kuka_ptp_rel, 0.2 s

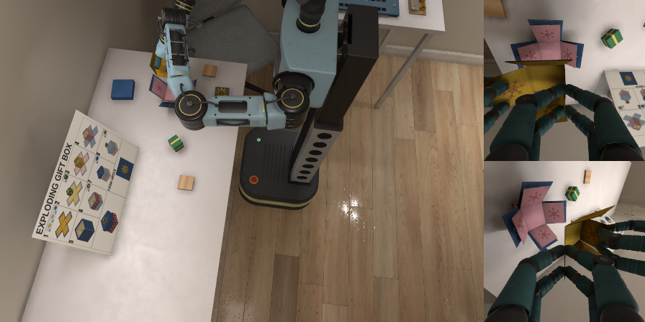R joints 59 56 -66 108 95 -46 -44, 516 -82 1026, 29 72 -63, -1 66 75, 0, tips 18 -5 130, 19 6 130, -19 6 130, -19 -5 130. L joints 86 14 -82 89 67 -99 -17, 516 17 1046, 29 12 -95, -3 99 12, 0, tips 18 6 130, 19 -5 130, -19 -5 130, -19 6 130. Torso joints 751. Base. Camera 165 760 2118, 3 -37 -93, -99 -13 2

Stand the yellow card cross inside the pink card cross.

R: PTP_REL {A1 -2.98, A2 0.55, A3 1.55, A4 -0.70, A5 4.39, A6 2.28, A7 -4.60}
L: PTP_REL {A1 0.75, A2 -3.03, A3 -1.36, A4 -3.01, A5 -0.37, A6 -2.05, A7 -0.61}
L: GRIP(0.2)
